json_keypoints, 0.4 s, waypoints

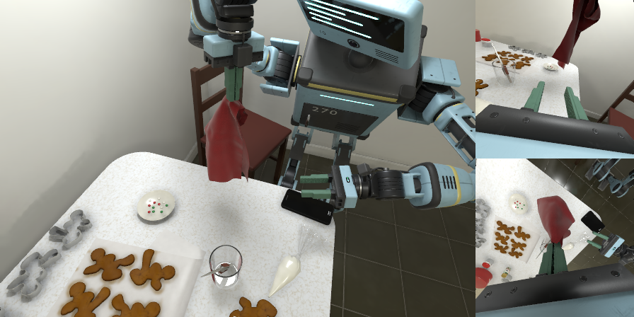R 534 -283 403, 10 3 -99, -71 70 -5, 2. L 523 -74 157, 20 -97 -17, -98 -20 -2, 40. Camera 1030 -127 722, -68 -19 -70, -30 95 4
{"right": {"points": [522.4, -286.2, 522.3, 542.0, -290.6, 403.5, 526.6, -275.4, 402.4]}, "left": {"points": [499.9, 42.0, 177.8, 494.0, -79.7, 156.6, 552.7, -68.0, 157.6]}}

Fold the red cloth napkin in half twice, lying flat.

{"right": {"points": [524.4, -284.7, 521.7, 546.8, -286.9, 403.3, 526.3, -276.8, 401.4]}, "left": {"points": [491.8, 19.8, 186.7, 485.9, -102.4, 168.5, 544.6, -90.7, 169.4]}}
